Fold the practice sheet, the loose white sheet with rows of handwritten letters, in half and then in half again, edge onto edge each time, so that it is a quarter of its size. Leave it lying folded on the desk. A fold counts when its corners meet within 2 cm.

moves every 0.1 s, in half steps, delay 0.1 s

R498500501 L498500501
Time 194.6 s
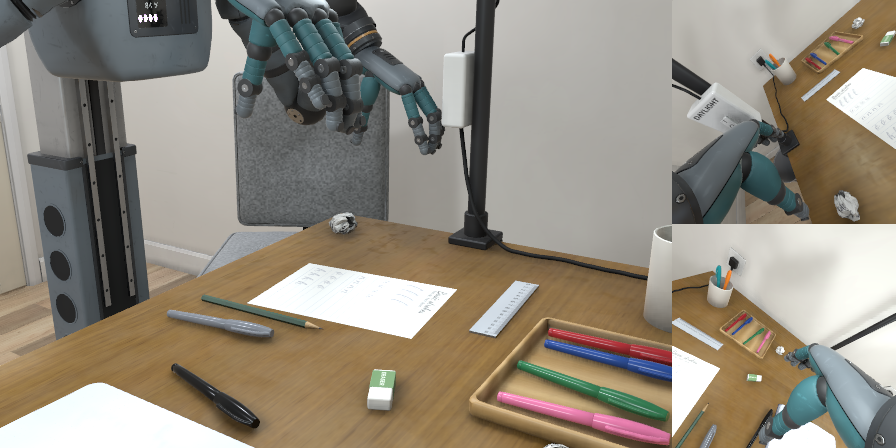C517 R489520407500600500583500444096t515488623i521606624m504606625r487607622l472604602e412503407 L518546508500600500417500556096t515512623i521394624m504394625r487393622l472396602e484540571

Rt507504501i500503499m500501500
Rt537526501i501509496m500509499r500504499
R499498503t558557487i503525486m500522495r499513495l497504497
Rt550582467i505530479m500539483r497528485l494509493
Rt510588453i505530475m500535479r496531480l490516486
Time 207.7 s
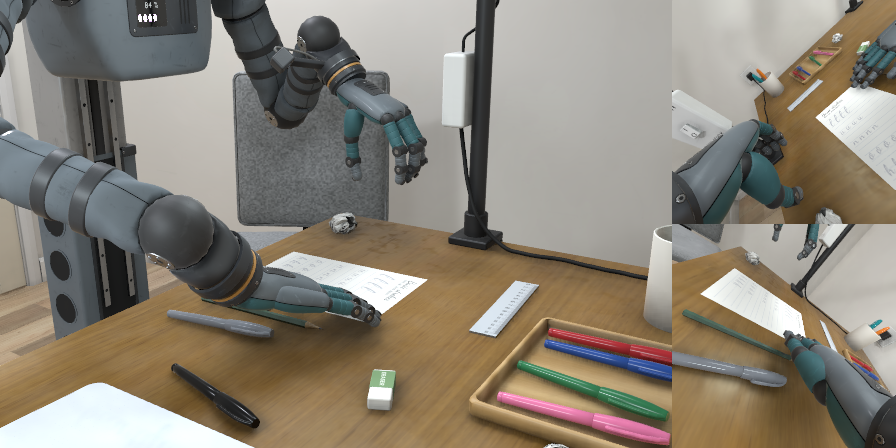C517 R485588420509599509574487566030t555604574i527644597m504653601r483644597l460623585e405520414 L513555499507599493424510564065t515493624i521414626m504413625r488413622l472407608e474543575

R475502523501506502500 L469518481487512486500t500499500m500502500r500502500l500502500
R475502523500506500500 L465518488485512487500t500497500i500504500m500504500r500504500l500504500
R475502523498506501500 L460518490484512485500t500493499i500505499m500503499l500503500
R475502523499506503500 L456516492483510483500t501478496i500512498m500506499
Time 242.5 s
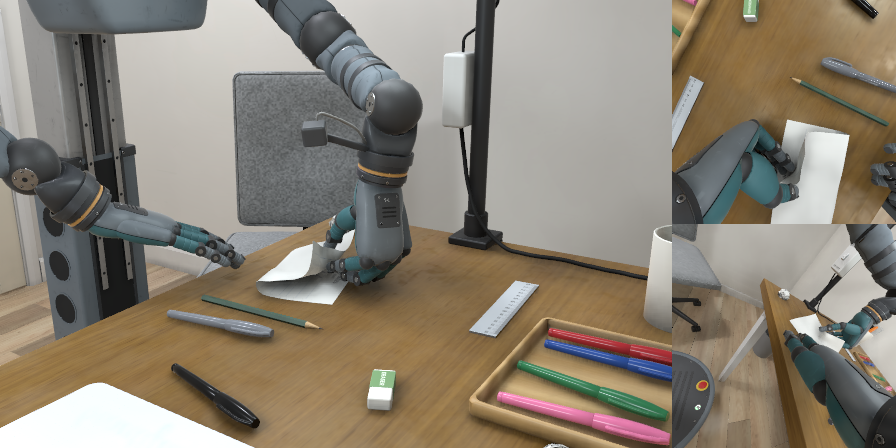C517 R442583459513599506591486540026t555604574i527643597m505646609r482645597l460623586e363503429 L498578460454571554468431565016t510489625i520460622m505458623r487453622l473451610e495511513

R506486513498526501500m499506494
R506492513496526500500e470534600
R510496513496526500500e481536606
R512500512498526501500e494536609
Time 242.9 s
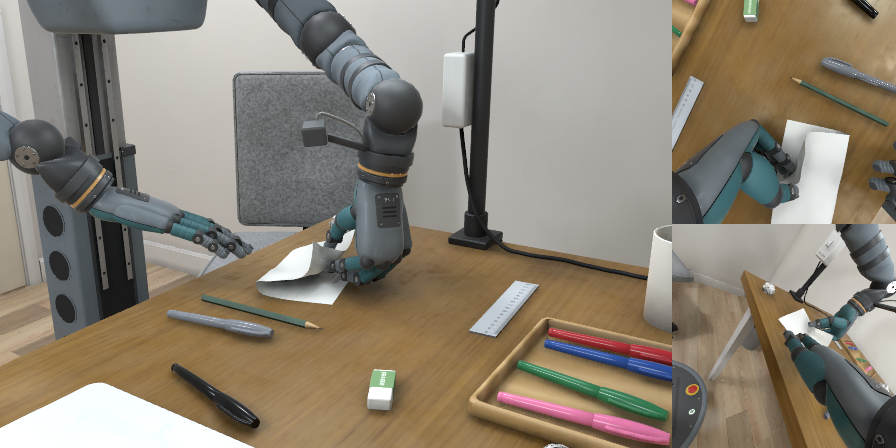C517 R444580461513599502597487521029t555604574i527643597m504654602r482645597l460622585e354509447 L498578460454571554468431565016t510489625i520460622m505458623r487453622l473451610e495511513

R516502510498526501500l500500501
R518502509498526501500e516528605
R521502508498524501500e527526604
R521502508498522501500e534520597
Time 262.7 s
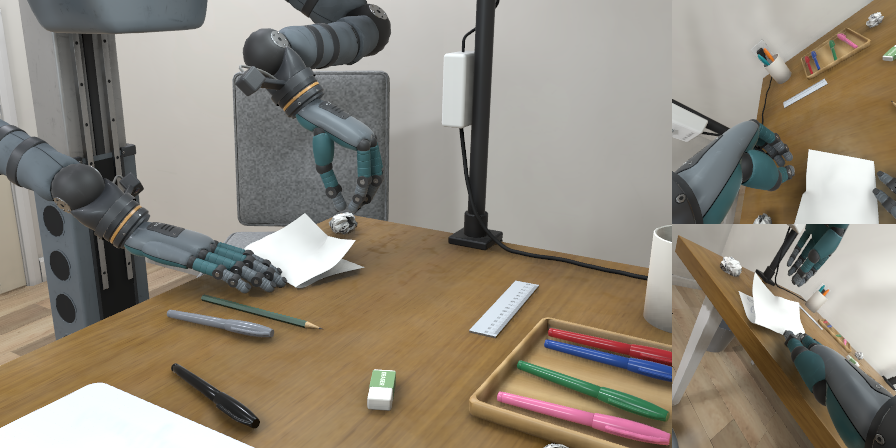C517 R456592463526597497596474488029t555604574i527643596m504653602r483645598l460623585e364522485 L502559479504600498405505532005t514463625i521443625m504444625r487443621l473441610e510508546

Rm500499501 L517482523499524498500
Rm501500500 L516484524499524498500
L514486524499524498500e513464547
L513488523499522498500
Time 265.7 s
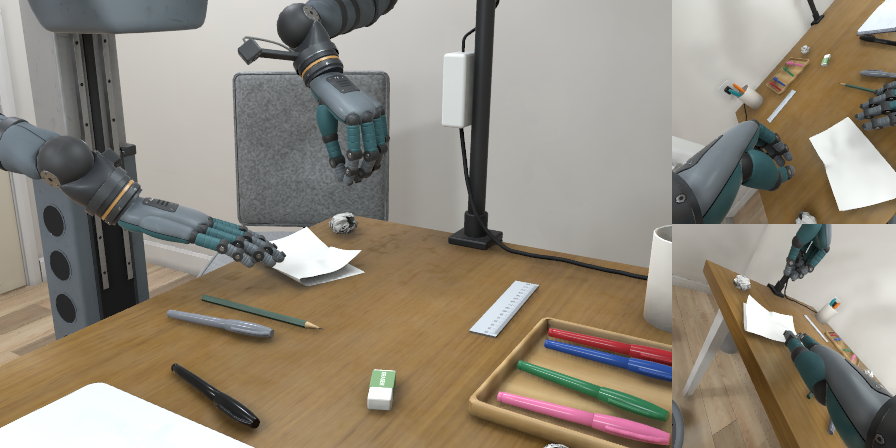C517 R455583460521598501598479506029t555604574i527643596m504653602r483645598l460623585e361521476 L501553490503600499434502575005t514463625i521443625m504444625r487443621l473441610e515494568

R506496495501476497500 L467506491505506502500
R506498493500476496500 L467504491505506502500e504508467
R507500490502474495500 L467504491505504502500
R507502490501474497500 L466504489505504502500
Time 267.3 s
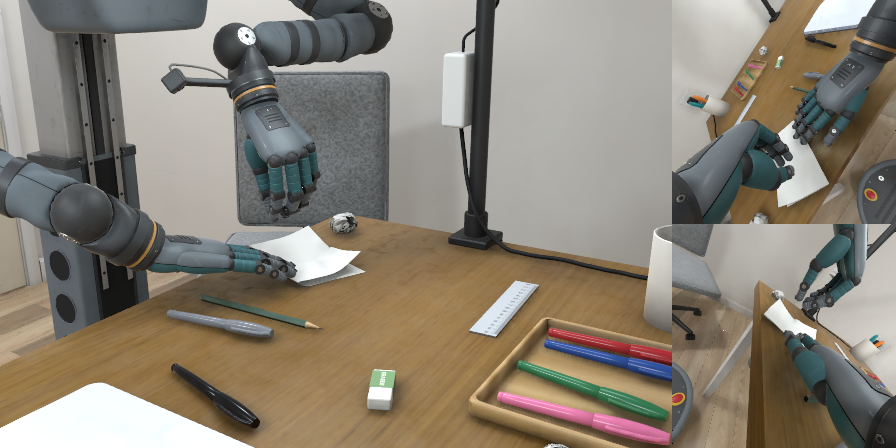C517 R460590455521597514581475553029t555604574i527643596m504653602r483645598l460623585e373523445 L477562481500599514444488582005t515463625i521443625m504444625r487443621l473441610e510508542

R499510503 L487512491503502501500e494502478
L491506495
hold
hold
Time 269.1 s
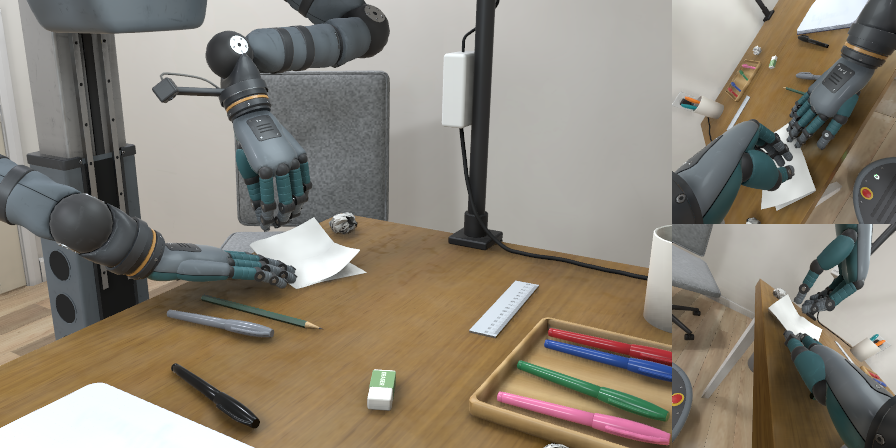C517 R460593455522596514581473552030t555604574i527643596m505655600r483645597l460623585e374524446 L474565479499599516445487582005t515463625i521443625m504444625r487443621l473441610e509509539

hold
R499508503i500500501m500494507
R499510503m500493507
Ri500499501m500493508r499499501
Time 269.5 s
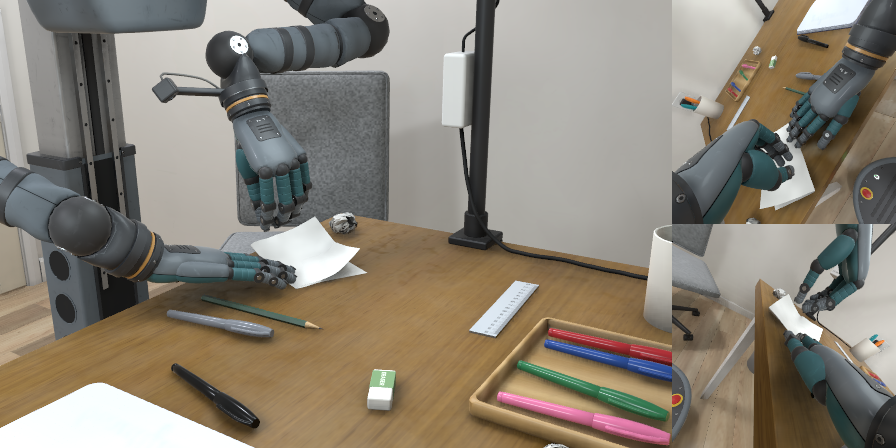C517 R461593455523596515581473552031t555604574i527644596m504656599r483645597l460623585e374525447 L474565478499599516445486582005t515463625i521443625m504444625r487443621l473441610e509509539

R498510501m500492509
R498510501
Ri500498502m500491510r499499502
R498510501m500490511
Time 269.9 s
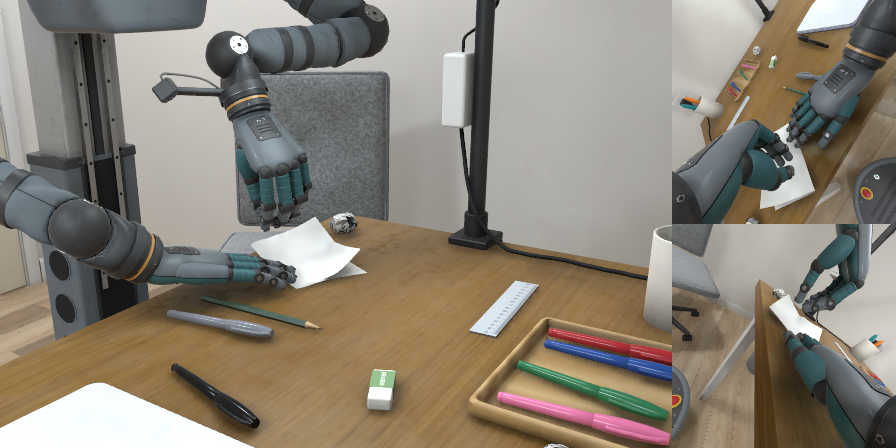C517 R461593455524596515581472552031t555604574i527644596m505656599r483646596l460623585e374525447 L474565479499599516445487582005t515463625i521443625m504444625r487443621l473441610e509509539

Rr499498502
Ri500498503
Rm499489511r499498502
Rm499489512
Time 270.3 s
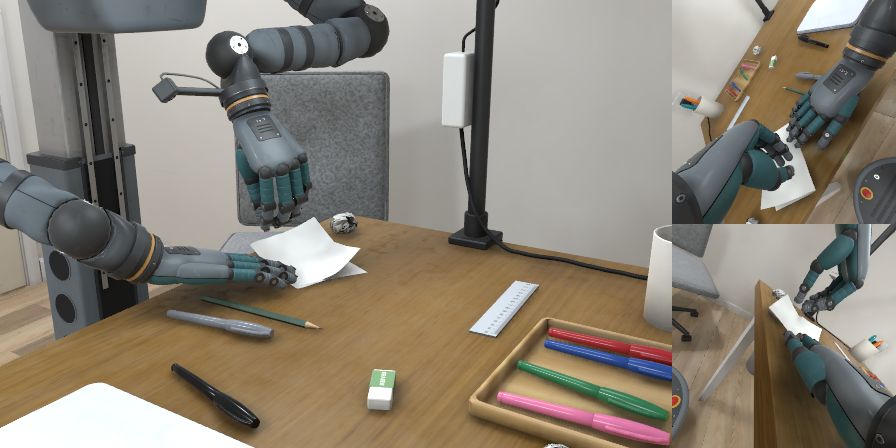C517 R461593455524596515580471552031t555604574i527644596m505655600r482645597l460623585e375525447 L474565479499599516445487582005t515463625i521443625m504444625r487443621l473441610e509509539

hold
R496512502m499489512
Rm499488512
hold
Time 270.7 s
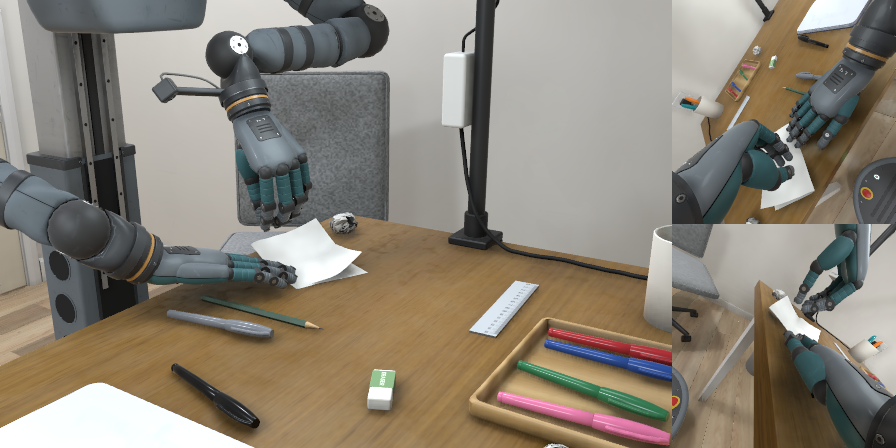C517 R461593455525596515580471552030t555604574i527644597m504655600r482645598l460623585e375525447 L474565479499599516445487582005t515463625i521443625m504444625r487443621l473441610e509509539

hold
Rm499488512
Rm499487512
L499502503
Rm499487513r500499501 L501506502500502500500
L502510504
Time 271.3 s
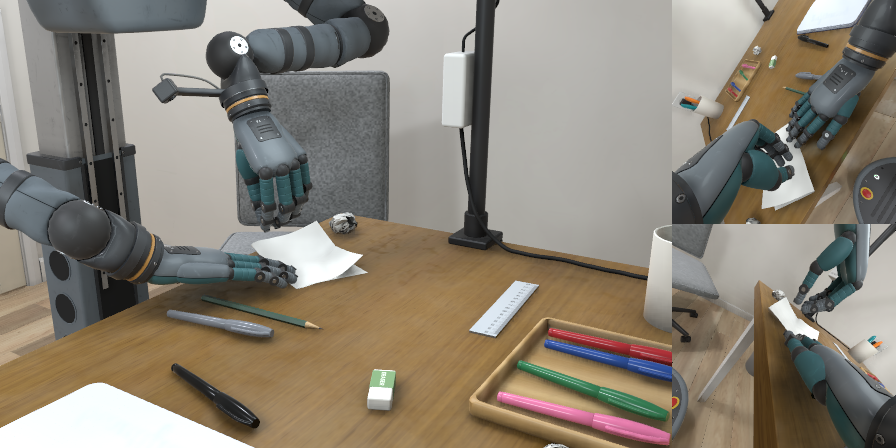C517 R461593455525596515580471552030t555604574i527643597m504654601r482645598l460623585e375525447 L474566479499599516445486582005t515463625i521443625m504444625r487443621l473441610e509509539

Ri500499501 L504514503499502498500
Rm499486513 L503516501
Ri500499500r500499500 L501516502500502500500
L501516502
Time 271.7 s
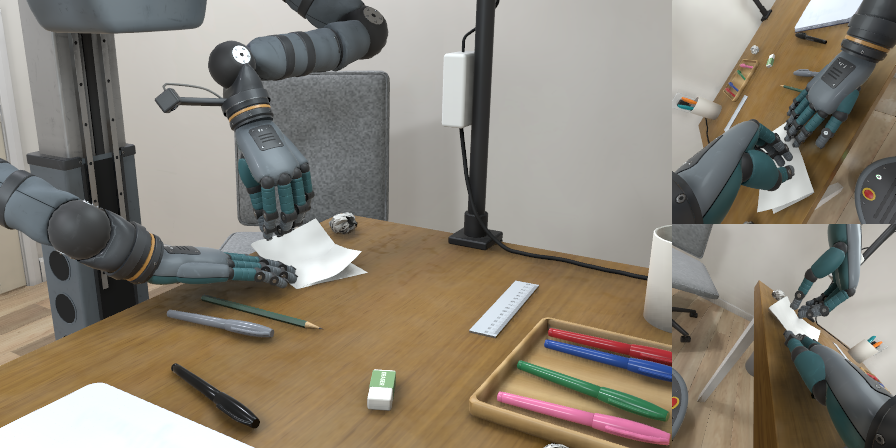C517 R461593455525596515580471552030t555604574i527643597m504654601r482644598l460623585e375525447 L475569479500599516446487583005t515463625i521443625m504444625r487443621l473441610e508509540

Ri500499500m499486514 L503518501500502500500
Rr500501500 L501518502
Rr500500501 L499518503500502500500
Ri500499501r500501500 L499516503
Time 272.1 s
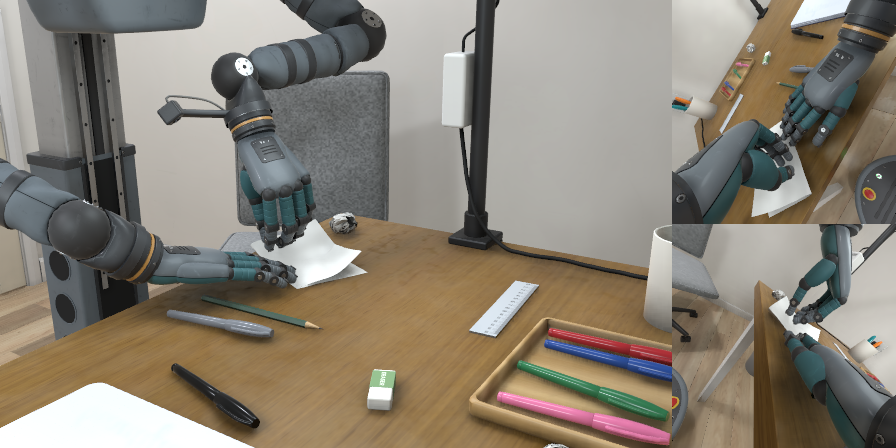C517 R461593455525596515580471552029t555604574i527642597m504654601r482645597l460623585e375525447 L475573479500599516447486584005t515463625i521443625m504444625r487443621l473441610e508510540

L500516500
Ri500499502m499485514 L500516500
L499514503
Ri500500501m499484515r500500499 L499510503
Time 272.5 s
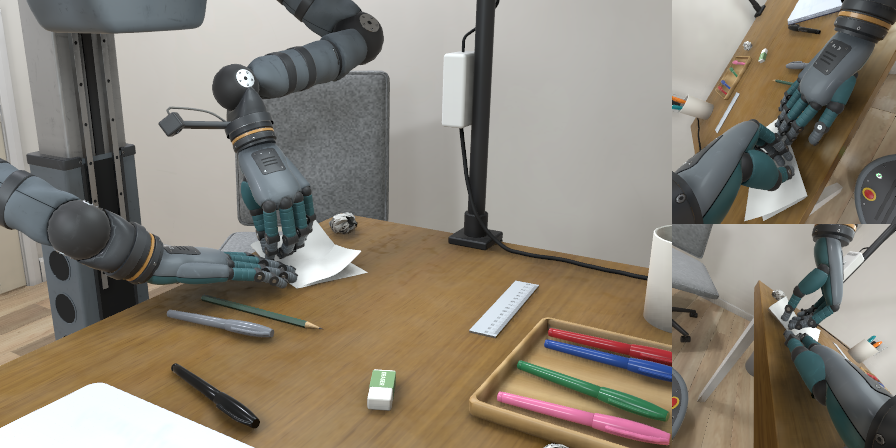C517 R461593455525596515580471552029t555604574i527642597m504654601r482645597l460623585e375525447 L475576478500599516448486584005t515463625i521443625m504444625r487443621l473441610e507512541

R496514500
Ri500501500r501500500
hold
hold
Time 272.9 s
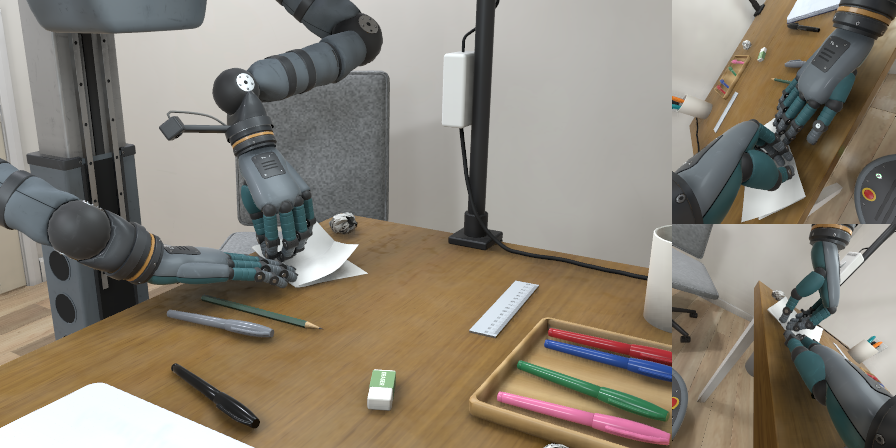C517 R461593455525596516580470552030t555604574i527643597m505654601r482646597l460623585e375525447 L475577479500599516448486584005t514463625i521443625m504444625r487443621l473441610e506512541

Ri500501498 Li500501500
Ri500502498m499484515 L500502500
Ri500501499 L500504500
Ri500499501 L499506503
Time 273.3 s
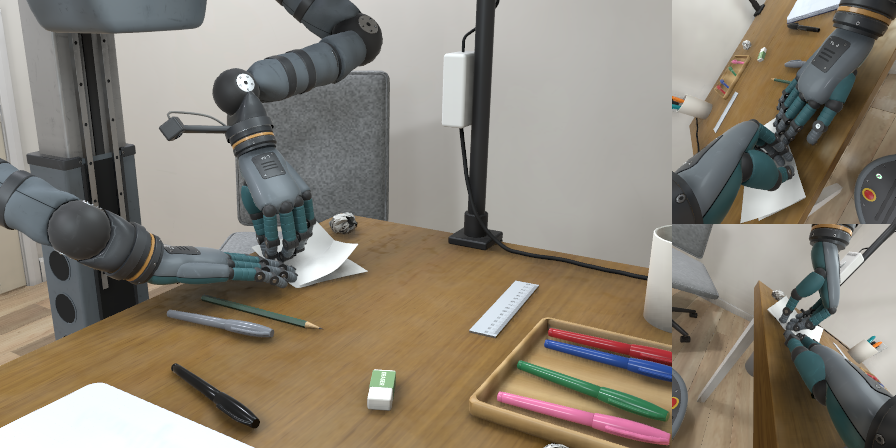C517 R461593455525595515580470552030t555604574i527645596m505654601r483645597l460623585e375525447 L475578478500599516448486584004t515463625i521444625m504444625r487443621l473441610e506512541

Ri500499501 L499506503
Rm498483515 Li500499501
L498506505i500498501
Rm498483516
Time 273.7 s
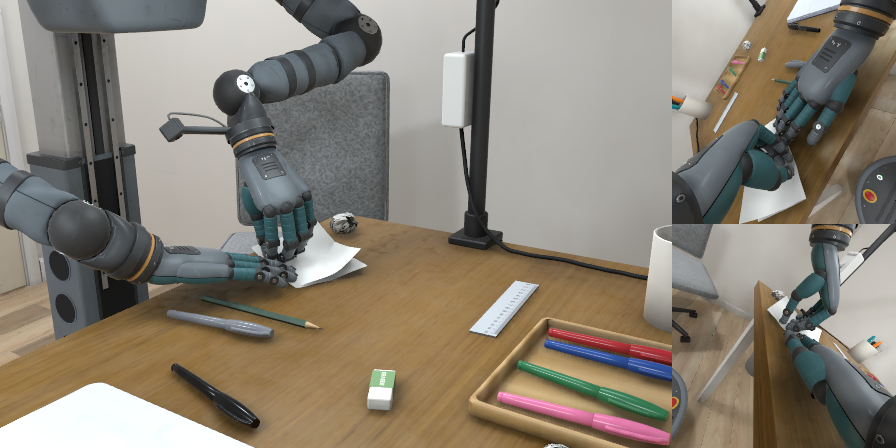C517 R461593455525595516580470552030t555604574i527644597m505654601r483645597l460623585e375525447 L475578478501599516448487584003t514463625i521446625m504444625r487443621l473441610e506512541

Li501497501
Li501496501
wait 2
Li500495501
Rm499482516 L495506509
L493504512
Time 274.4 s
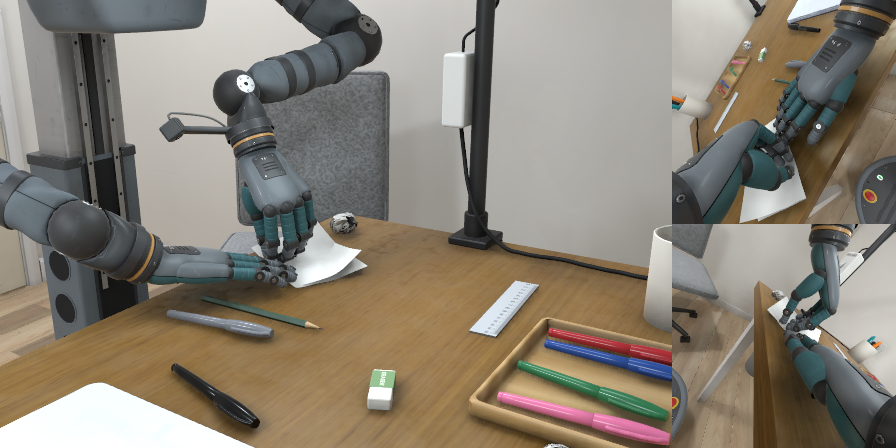C517 R461593455525595516580470552030t555604574i527644596m504654601r483645597l460623585e375525447 L475578478501599515448487584004t515463625i521445625m504444625r487443621l473441610e506512541

L492506517
L492506517i501498501
L491506518
L491508519i501502500
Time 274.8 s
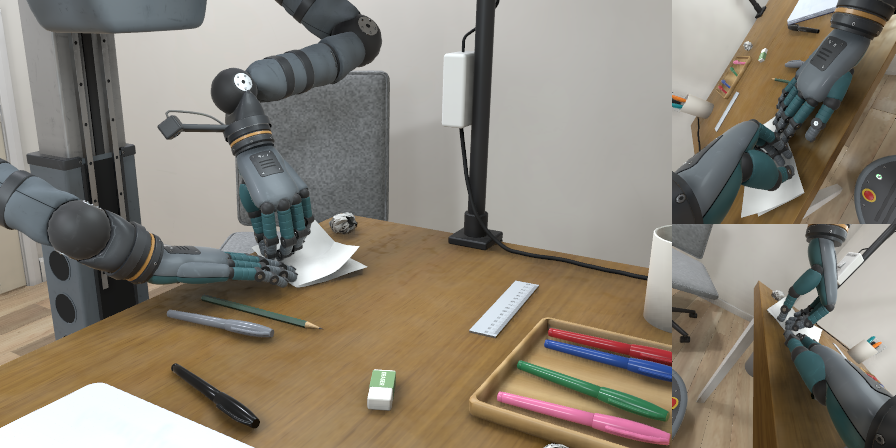C517 R461593455526595516580470552030t555604574i527644596m505653602r483645597l460623585e375525447 L474577480501599515447488584007t515463625i521439626m504444625r487443621l473441610e506513542

Rm498482516 L490508520i500504500
L488508521i500507499
L488508521i499510498
L491508522i499511497
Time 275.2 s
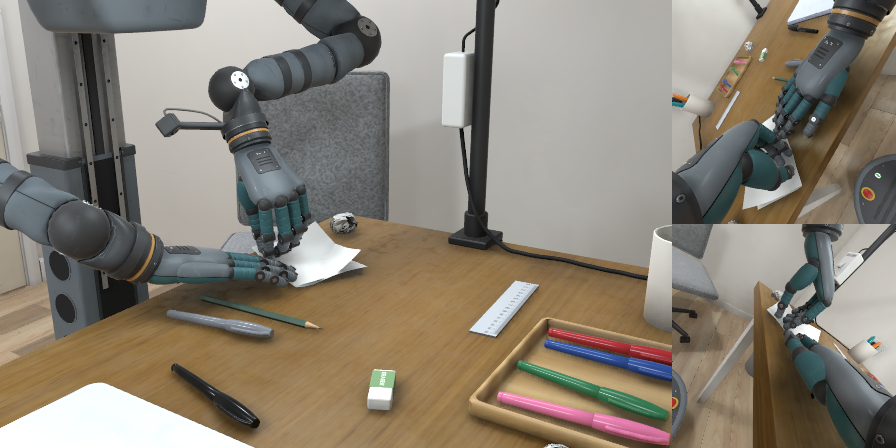C517 R461593455526595516580470552030t555604574i527644596m505653602r483645597l460623585e375525447 L473577481501599514447488584008t515463625i522435628m504444625r487443621l473441610e506513543

L491508522i499512496
L492504517i499508497
L493502514i500503499
R495514498 L494502511i500497501
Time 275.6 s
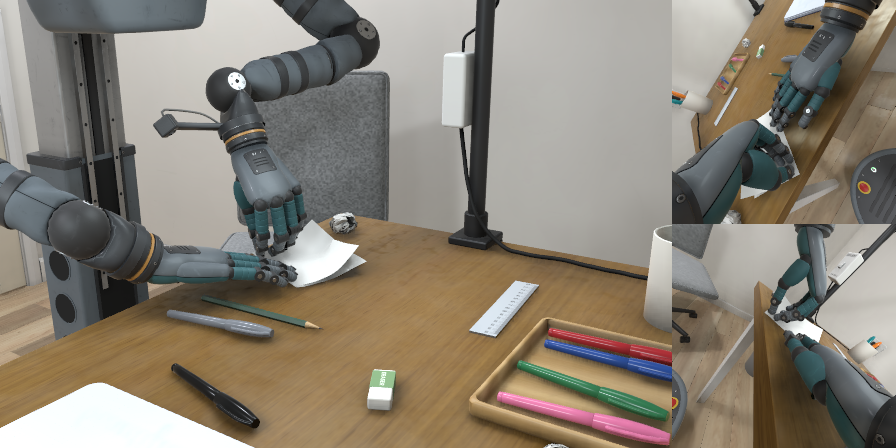C517 R461593455526595516580470552030t555604574i527644596m504653602r483645597l460623585e375525447 L471578485500599516448487584002t515463625i521448624m504444625r487443621l473441610e506514545

L494502511
L494504511i500496501
L493506512
L493506514
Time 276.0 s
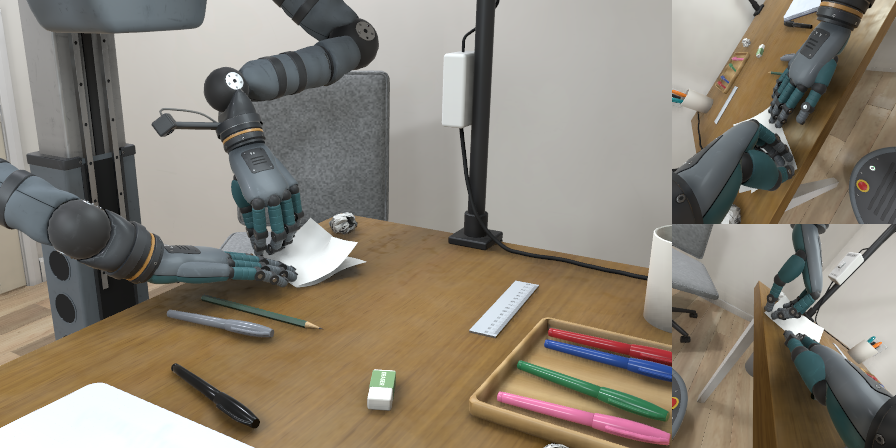C517 R461593455525595516580470552030t555604574i527644596m504653602r483645597l460623585e375525447 L471578487501599515448487584004t515463625i521444625m504444625r487443621l473441610e505514547

L492506517i500499500
L492506517i500501500
L493508514
Li500504499
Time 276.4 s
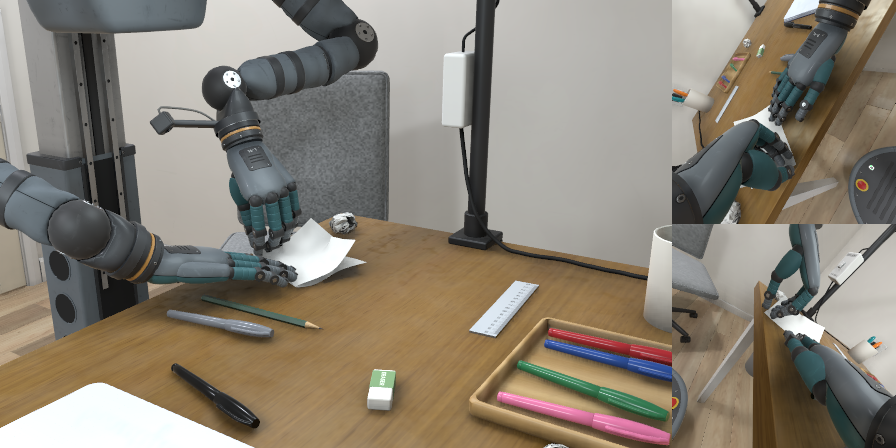C517 R461593455525595516580470552030t555604574i527644596m505653602r483645597l460623585e375525447 L470577488501599515448488584006t515463625i521440626m504444625r487443621l473441610e505514548

Li500505499
Li500506498
Li500507498
R496510500m498482515
R496504500 Li500506499
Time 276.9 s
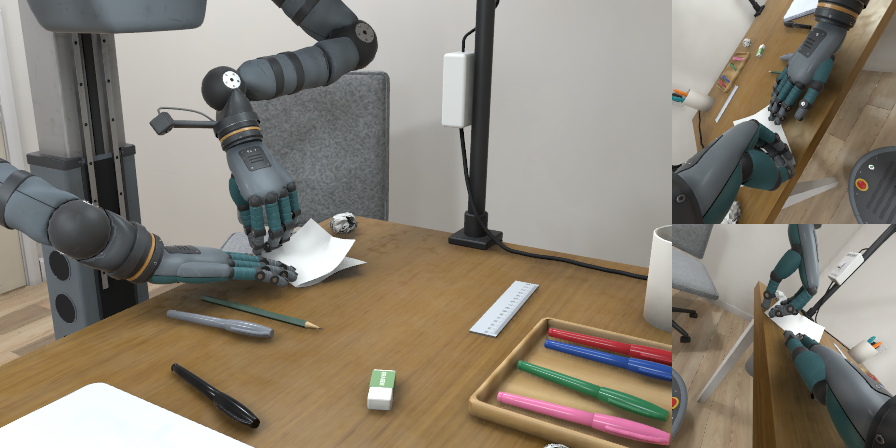C517 R461593455525595516580470552030t555604574i527644596m505653602r483645597l460623585e375525447 L470577489501599515447488584005t515463625i521442626m504444625r487443621l473441610e505514548

R495496498
R493490499m498485513 Li499506498
R496486500496502506500
R497486504498504505500m497490509 Li499504498
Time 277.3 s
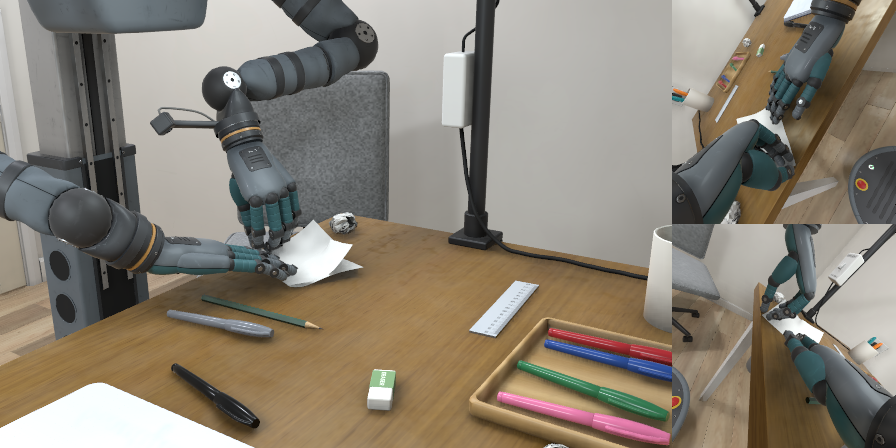C517 R461590455523596515580472553026t555604574i527644596m505646609r483645597l460623585e374524446 L470578489501599515447487584003t515463625i521446625m504443625r487443621l473441610e505514548

R502486508499506503500m497494505
R509492514499508503500m498498502 Li500499500
R511498515499508503500m499503498 Li501496501
R511504515498506501500m500506495 Li501495502
